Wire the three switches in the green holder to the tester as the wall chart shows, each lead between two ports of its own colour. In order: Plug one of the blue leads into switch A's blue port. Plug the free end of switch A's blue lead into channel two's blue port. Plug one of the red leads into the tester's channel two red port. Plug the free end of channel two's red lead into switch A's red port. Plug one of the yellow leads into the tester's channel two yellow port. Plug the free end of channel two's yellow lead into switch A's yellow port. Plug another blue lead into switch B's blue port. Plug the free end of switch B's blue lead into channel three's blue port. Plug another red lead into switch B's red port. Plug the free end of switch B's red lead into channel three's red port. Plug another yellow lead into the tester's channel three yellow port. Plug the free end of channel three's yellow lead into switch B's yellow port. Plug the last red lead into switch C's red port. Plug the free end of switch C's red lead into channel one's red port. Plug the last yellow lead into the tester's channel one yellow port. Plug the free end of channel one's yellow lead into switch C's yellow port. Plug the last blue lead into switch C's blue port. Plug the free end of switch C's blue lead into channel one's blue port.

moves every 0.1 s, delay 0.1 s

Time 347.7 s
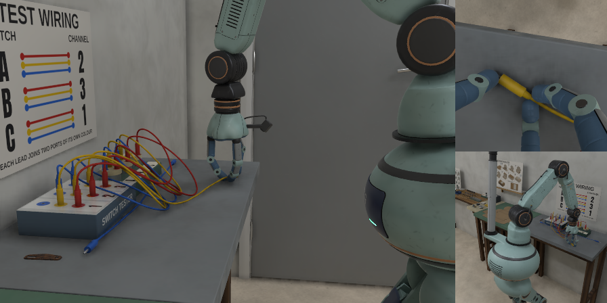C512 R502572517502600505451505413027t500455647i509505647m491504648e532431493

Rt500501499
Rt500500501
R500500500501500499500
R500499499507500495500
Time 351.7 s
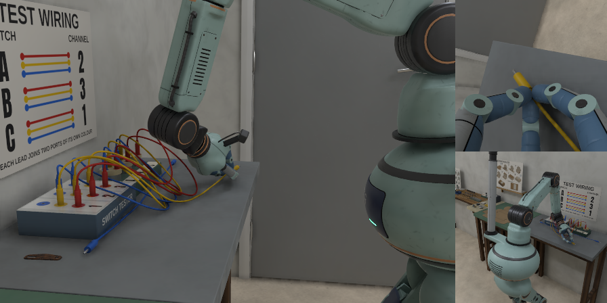C512 R502569517542553574474585454002t500492646i509504647m491504647e508455469

hold
hold
R496500503497499502500
R491499506493497503500
R486499509489496505500
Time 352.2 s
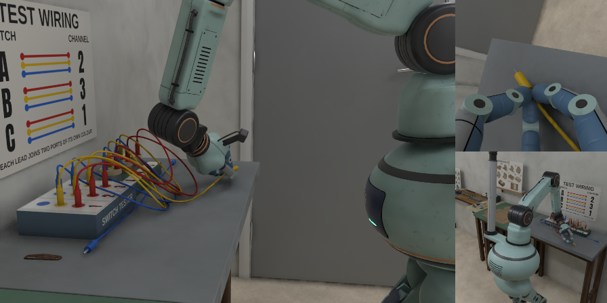C512 R501569518540556573473583451002t500492646i509505647m491504647e509454469

R483500510487495507500
R482499511486494507500
R484499510487495506500
R488499508490496505500
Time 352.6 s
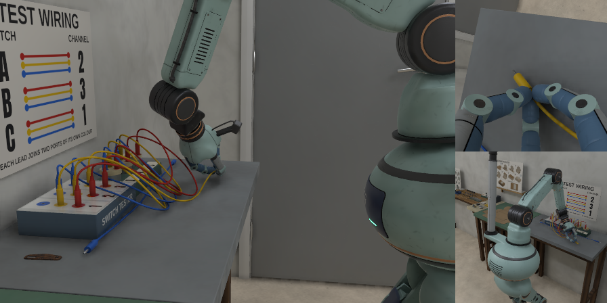C512 R493569522529572563471570435002t500492646i509505647m491504647e513447474

R491499505493497504500t500500501
R495499502
R498500500498500501500
Rt500500499
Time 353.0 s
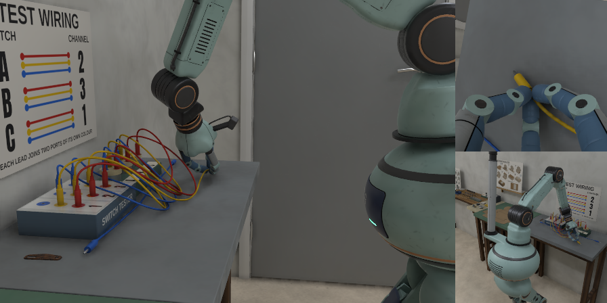C512 R490569523524578558470562428003t500492647i509505647m491504647e516444478

hold
Rt500501498
Rt500498500i500501499m499501499
R500499500t500486501i512508499m488508499
